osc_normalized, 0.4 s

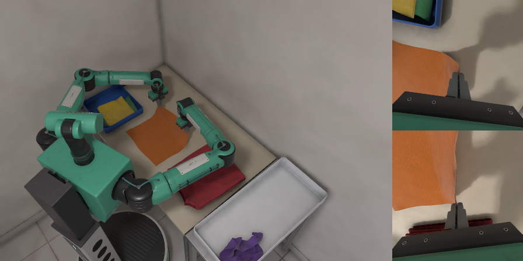R 619 -107 106, 0 0 -100, 94 -33 0, 2. L 700 144 106, 0 0 -100, 95 -30 0, 2. Base. Camera -300 -748 1543, 52 33 -79, 53 -85 0

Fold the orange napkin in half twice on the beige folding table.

[-0.200, 0.079, 0.141, 0.002, -0.004, 0.051, 0.98, -0.205, 0.078, 0.142, 0.000, 0.000, 0.000, 0.98, 0.000, 0.000, 0.000]
